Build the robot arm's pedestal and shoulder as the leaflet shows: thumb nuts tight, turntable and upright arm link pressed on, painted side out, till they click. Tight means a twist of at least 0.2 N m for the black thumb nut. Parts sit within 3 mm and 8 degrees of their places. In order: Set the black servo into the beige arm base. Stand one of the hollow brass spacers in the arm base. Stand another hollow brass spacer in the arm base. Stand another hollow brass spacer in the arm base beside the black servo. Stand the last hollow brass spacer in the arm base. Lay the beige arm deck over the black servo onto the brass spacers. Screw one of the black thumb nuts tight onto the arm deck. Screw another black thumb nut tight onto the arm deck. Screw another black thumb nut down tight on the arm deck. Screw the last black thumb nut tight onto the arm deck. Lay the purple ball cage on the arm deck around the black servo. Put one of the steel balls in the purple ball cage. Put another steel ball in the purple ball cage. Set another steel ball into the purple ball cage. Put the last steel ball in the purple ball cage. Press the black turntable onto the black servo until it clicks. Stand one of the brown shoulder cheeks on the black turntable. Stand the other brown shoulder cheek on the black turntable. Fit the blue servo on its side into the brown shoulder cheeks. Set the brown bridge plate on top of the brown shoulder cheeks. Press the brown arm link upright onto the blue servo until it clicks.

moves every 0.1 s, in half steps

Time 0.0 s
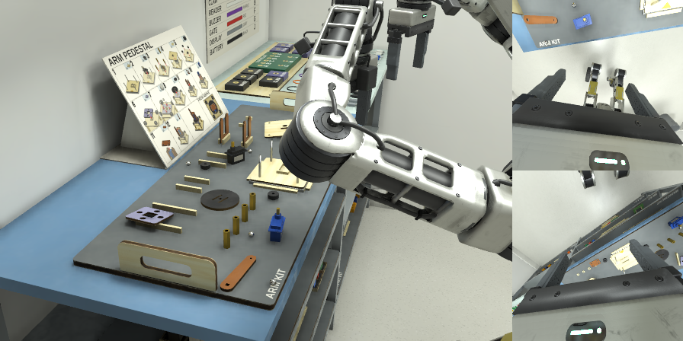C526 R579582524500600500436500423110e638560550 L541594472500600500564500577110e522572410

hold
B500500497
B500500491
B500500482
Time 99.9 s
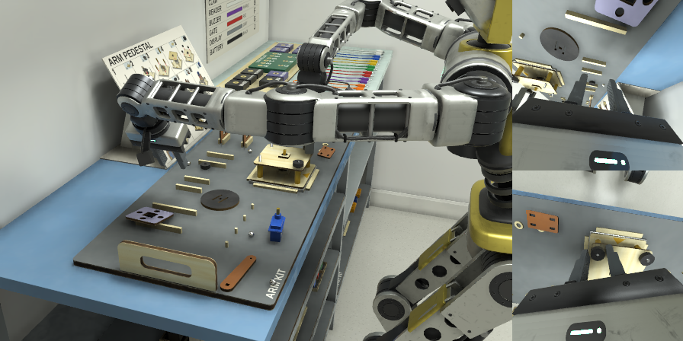C526 R534635545500600500516500401031e571562604 L460628509517585550405500531037e516579451

R500500500500382500500e500508503
R500500500501398498500
R500500500500420500500 L500500500
R500500500500454500500
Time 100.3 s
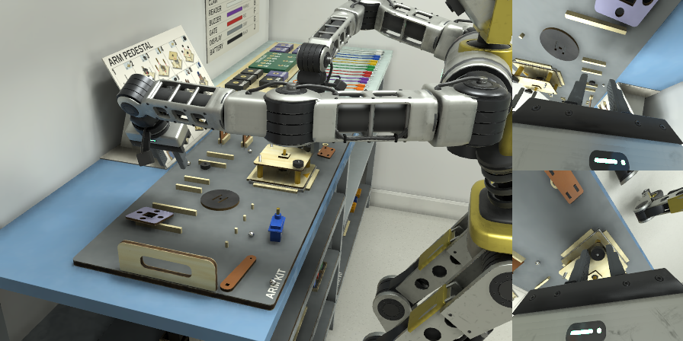C526 R534635545500600500574500433031e571564605 L460628509517585550405500531037e516579451

hold
hold
hold
R500502500500530500483
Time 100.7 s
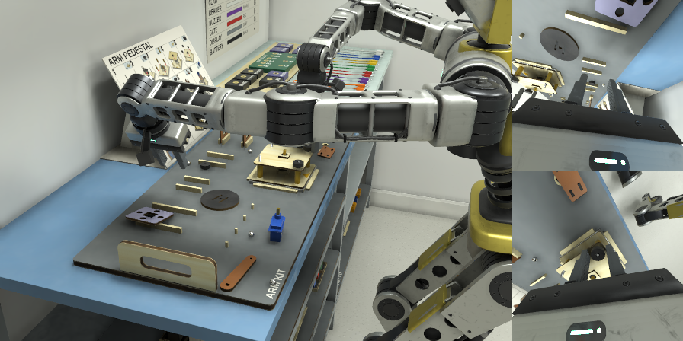C526 R534635545500600500574500433026e571564605 L460628509517585550405500531037e516579451

R500502500500562500500
R500500500500592500500e501488498
R500500500500612500500
R500500500500620500500
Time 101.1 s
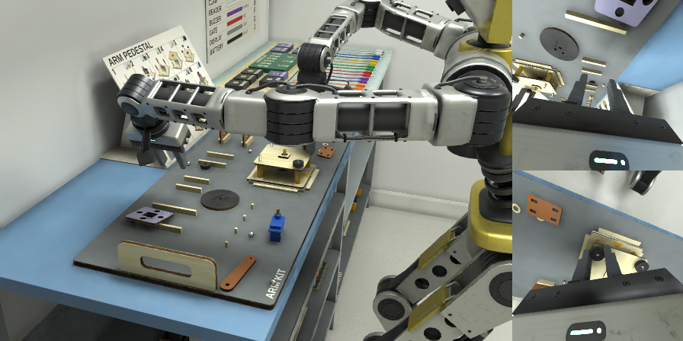C526 R534635545500600500513500401024e571562604 L460628509517585550405500531037e516579451

R500500500500622500500e501484496
R500502500500622500500
R500502500500622500500
R500502500500620500500e501482493
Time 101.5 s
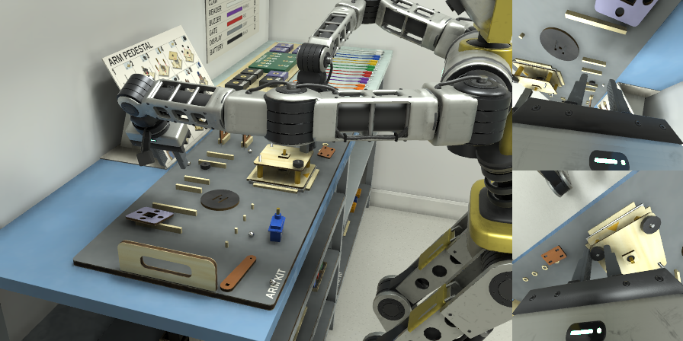C526 R534635545500600500431500428024e571560603 L460628509517585550405500531037e516579451

R500502500500620500500
R500502500500622500500
R500502500500622500500e502480491
R500502500500622500500
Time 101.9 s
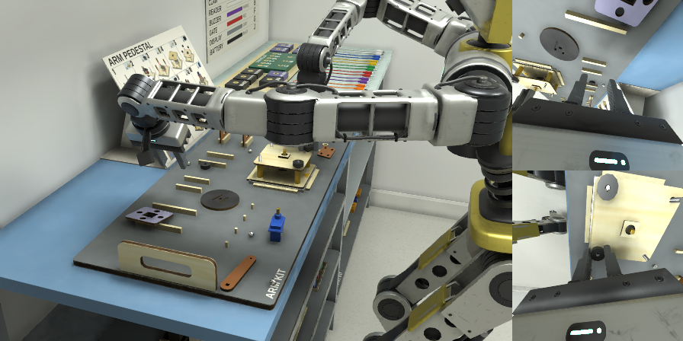C526 R534635545500600500400500508024e571555601 L460628509517585550405500531037e516579451

R500502500500622500500
R500502500500622500500
R500502500500622500500e502476486
R500502500500622500500
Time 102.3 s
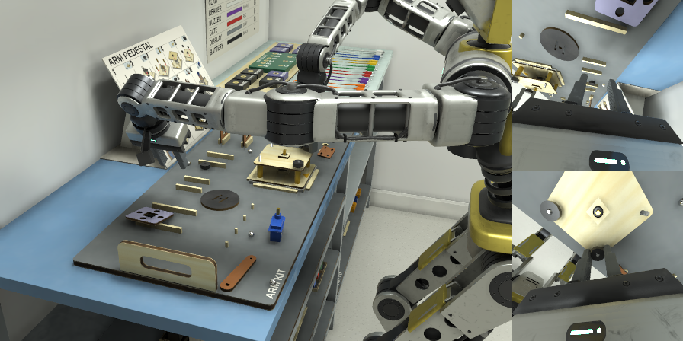C526 R534635545500600500444500583024e572551599 L460628509517585550405500531037e516579451

R500502500500620500500
R500502500500620500500
R500502500500622500500e503470479
R500502500500622500500
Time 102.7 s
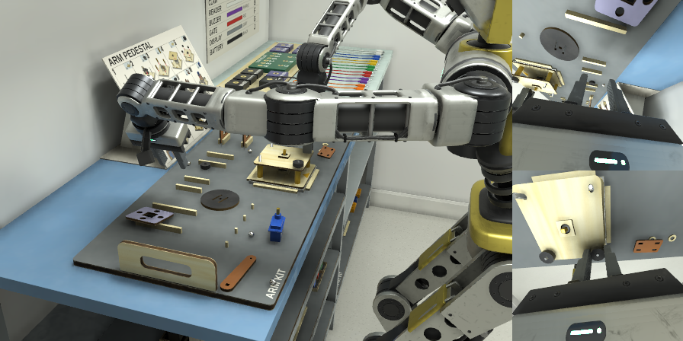C526 R534635545500600500530500596024e572546596 L460628509517585550405500531037e516579451

R500502500500622500500
R500502500500622500500
R500502500500622500500
R500502500500620500500
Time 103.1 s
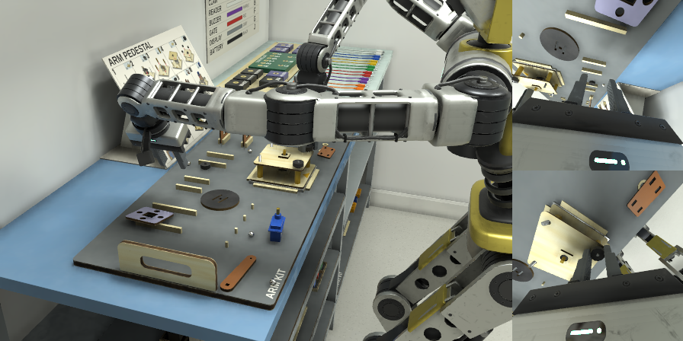C526 R534635545500600500593500537024e573540590 L460628509517585550405500531037e516579451

R500502500500618500500e504468461
R500502500500602500500
R500502500500574500514
R500502500500514500507
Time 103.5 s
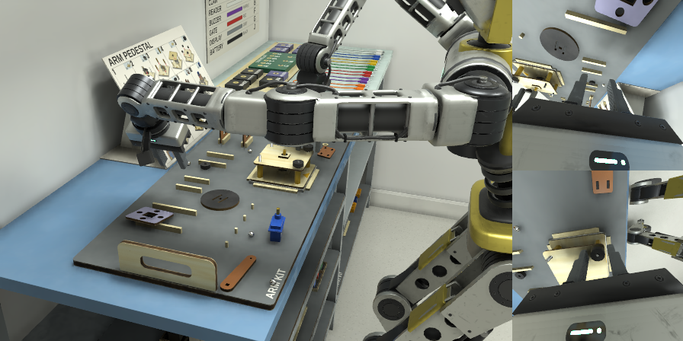C526 R534635545500600500597500474038e574534584 L460628509517585550405500531037e516579451

R500500500500456500500
R500500500500412500500
R500500500500390500500
R500500500500380500500
